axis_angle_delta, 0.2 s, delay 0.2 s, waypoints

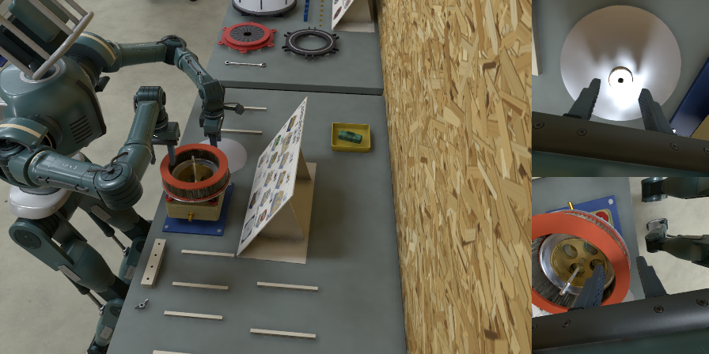R 328 -32 1019, 0 0 -100, -100 -4 0, 44. L 421 219 877, 0 0 -100, 2 -100 0, 55. Base. Camera 769 -1126 2019, -10 72 -68, 99 12 -1

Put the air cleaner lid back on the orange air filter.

right position: -0.4 -2.9 1.0; rotation: -0.04 0.06 -1.00 1.8; gripper: 4.5
left position: 0.0 0.0 0.0; rotation: -0.98 -0.20 0.04 0.6
base: 0.0 0.0 0.1
